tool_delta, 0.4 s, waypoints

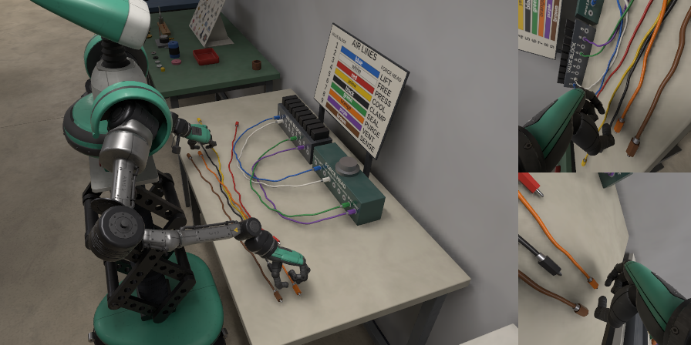R 90 946 718, 16 86 -48, 94 2 35, 11, tips 18 28 106, 18 65 107, 7 43 74, -10 40 66, -21 39 60. L -228 946 1393, -5 87 49, -99 1 -12, 11, tips 17 -29 107, 18 -64 108, 6 -44 74, -10 -40 66, -21 -39 60. Base. Camera 982, 0 61 79, 100 0 0

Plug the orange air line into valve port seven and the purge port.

R506505498499492499495t500503499i501498500m500500499r500500500l500501499 L504502503496494493495t500497499i500503498m500500500r500500499l500500499 B500500501
